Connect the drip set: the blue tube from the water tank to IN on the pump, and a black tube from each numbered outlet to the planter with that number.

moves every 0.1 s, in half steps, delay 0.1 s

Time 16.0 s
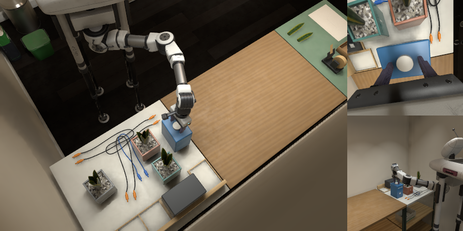C565 R518824386488599492442500581066e504779478

R503464495
R510456475495500504500
R519464457491500511500
R520478453492500512500
R515488463494500511500
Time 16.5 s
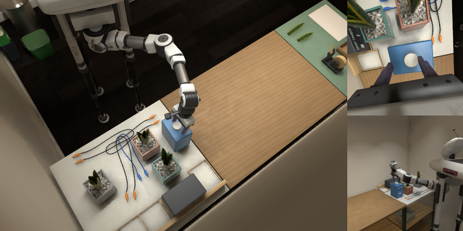C565 R521816380483598488442500581066e502777470

R506494479
R503496492
R502498499
hold
hold
R501500502
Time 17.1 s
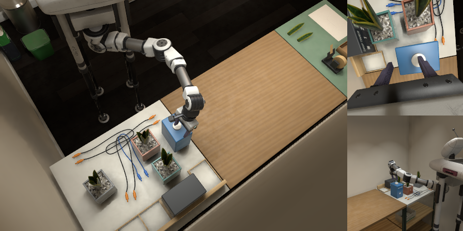C565 R522815377481597486442500581066e501778467

B501499500
R501500504 B502498500
R502500506 B503498500
R504500510 B504497500
R506500513 B504496500
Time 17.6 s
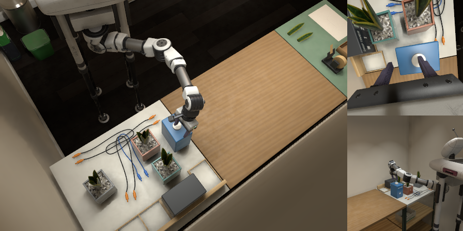C565 R522815377481597486442500581066e501778467

R506500513 B505495500
R505500514 B506494500
R507500518 B508494500
R510502521 B509493500
R510500521 B509493500
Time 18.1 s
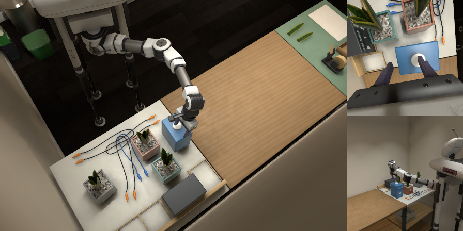C565 R522815377481597486442500581066e500778467

R510500523 B509492500
R510498526 B510491500
R511500528 B511490500
R512500526 B512490500
R514502528 B512490500
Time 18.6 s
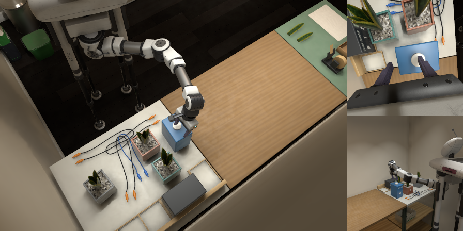C565 R522815377481597486442500581066e499778466

R513500531 B513489500
R512500532 B513488500
R512500532 B513488499
R515500532 B513489499
R515500532 B514489500
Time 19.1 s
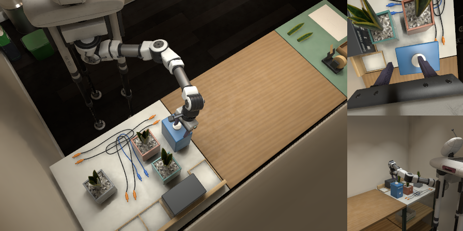C565 R522815377481597486442500581066e496778465

R516500534 B514488500
R513500534 B514488500
R512500535 B514488500
R513500534 B514488500
R516502534 B514488500
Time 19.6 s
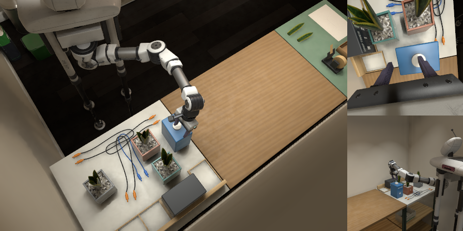C565 R522815377481597486442500581066e494779463

R513500531 B513488500
R512500532 B513488500
R513500531 B513489500
R513500531 B513490500
R514500528 B512490500
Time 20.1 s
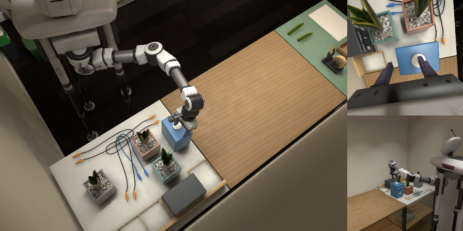C565 R522815376481597486442500581066e490779461

R511500528 B511490500
R510498526 B511490500
R510500523 B510491500
R511502522 B510492500
R508500522 B509493500
